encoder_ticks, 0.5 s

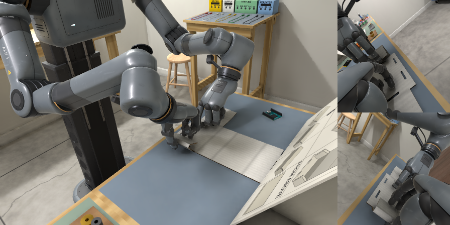R joints 26 17 -14 93 63 -93 -58, 550 -87 35, 0 9 -100, -1 100 9, 34, tips 17 21 124, 26 71 125, 6 72 124, -13 40 67. L joints 28 17 -24 90 58 -86 -54, 550 52 3, 0 1 -100, 0 100 1, 26, tips 18 -17 107, 27 -76 109, 6 -44 75, -13 -40 67. Torso joints 690. Base. Camera 884 -459 418, -60 61 -52, 74 66 -8
2349,2240,1892,3103,2763,992,1384,34,17,21,124,26,71,125,6,72,124,-13,40,67,2372,2240,1780,3067,2710,1069,1435,26,18,-17,107,27,-76,109,6,-44,75,-13,-40,67,690,0,0,2048

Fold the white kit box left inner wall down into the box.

2371,2250,1842,3104,2705,979,1423,31,17,23,123,26,71,125,6,71,125,-13,40,66,2372,2239,1775,3060,2704,1073,1432,29,17,-16,107,27,-80,111,6,-43,75,-13,-40,67,689,0,0,2048
